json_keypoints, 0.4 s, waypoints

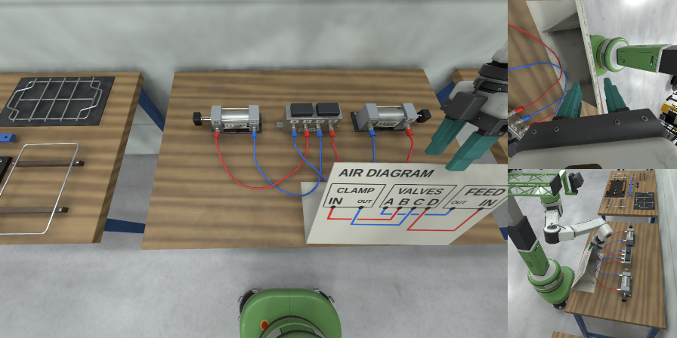R 647 -173 1138, -50 1 -86, -86 1 50, 42. Base. Head 0 69. Camera 498 195 1455, 36 0 -93, 0 -100 0
{"arm": {"points": [707.6, -173.5, 1241.6, 674.0, -172.9, 1122.3, 620.4, -172.4, 1153.5]}, "base": [0.0, 0.0, 0.000], "head": [0.000, 1.201]}

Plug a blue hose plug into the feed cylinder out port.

{"arm": {"points": [676.4, -174.1, 1192.6, 636.6, -173.4, 1077.0, 596.2, -173.0, 1100.3]}, "base": [0.1, 0.0, 0.000]}
